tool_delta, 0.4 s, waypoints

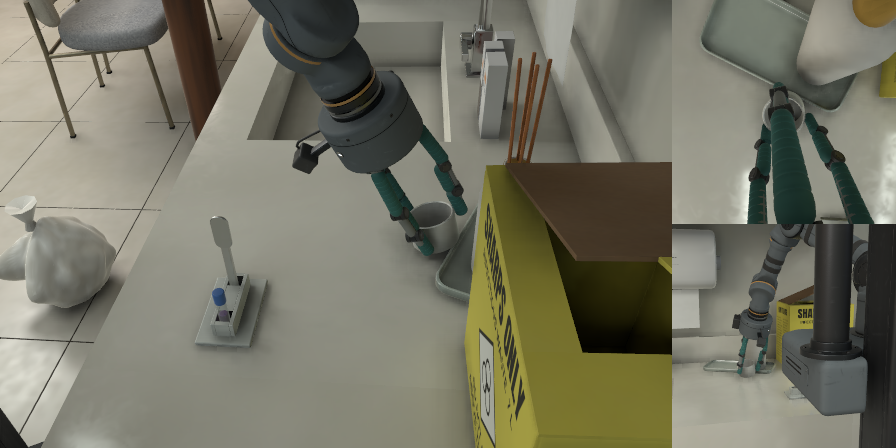R 90 500 591, 43 90 6, 60 -23 -76, 62. Base. Camera 540, -4 65 76, 100 6 0

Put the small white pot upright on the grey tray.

R500500500500500500490 B500500500
